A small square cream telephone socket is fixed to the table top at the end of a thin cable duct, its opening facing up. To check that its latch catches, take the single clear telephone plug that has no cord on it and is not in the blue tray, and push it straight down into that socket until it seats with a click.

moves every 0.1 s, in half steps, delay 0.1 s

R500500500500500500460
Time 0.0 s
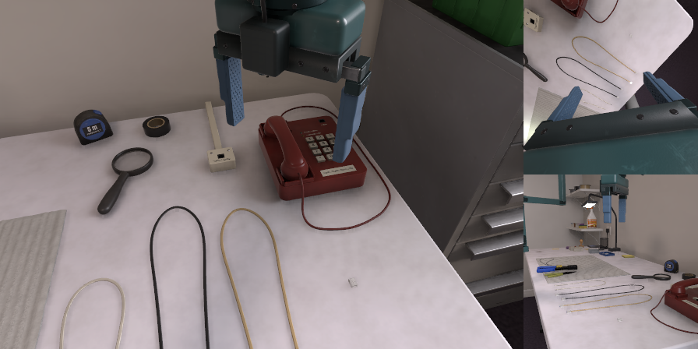C543 R508554325500600500585500447110

R510516500502494500460
R526542500504484499460
R541570501506474499500
R551588502506468499500
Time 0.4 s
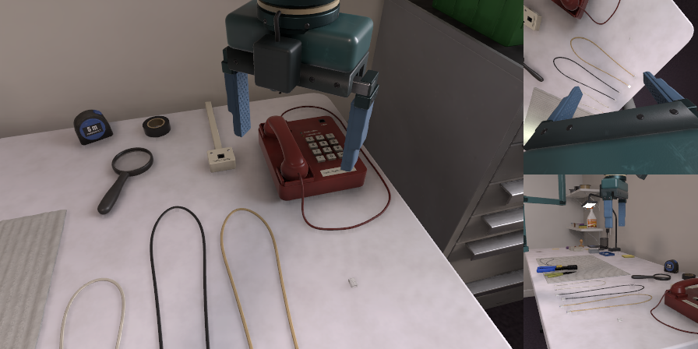C543 R511559325500600502588501453104

R551594502508464499460
R553596499508462499460
R547594500510462498460
R543596501510460498500
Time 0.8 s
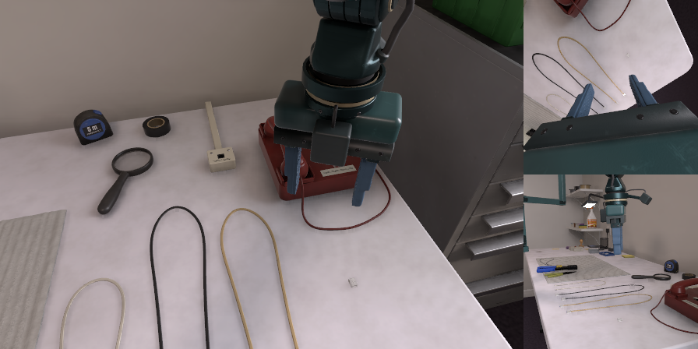C543 R521578326500600506597502476053

R539594502510462498500
R536592500508462499500
R533588501508462499500
R531588501508462499500
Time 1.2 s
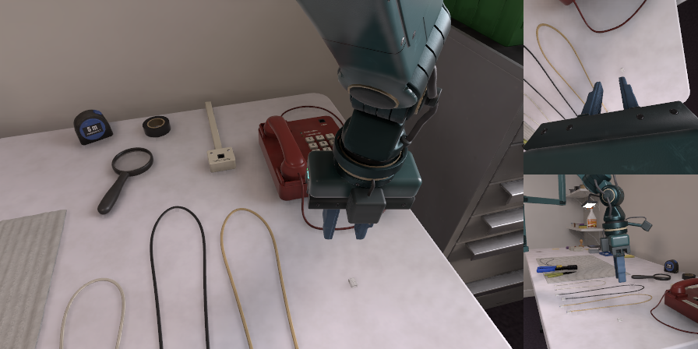C543 R528596326498599512600502502030

R522580500508464499500
R518568501508470497500
R510546500506478499500
R506524499
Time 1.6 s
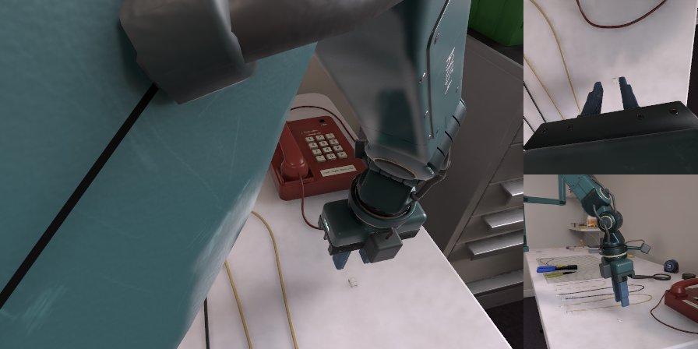C543 R532611326496599516597500525030

R502506500
hold
hold
R500502498515502504500
R501506496530504507500
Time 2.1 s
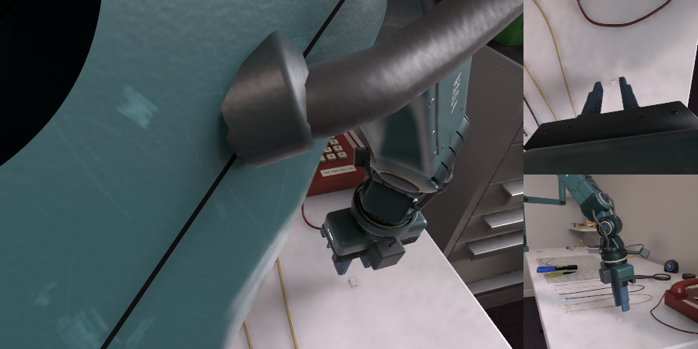C543 R533613326495598517596500528030

R505508493540504510500
R503508495540504510500
R503510495540504510500
R501512496540504510500
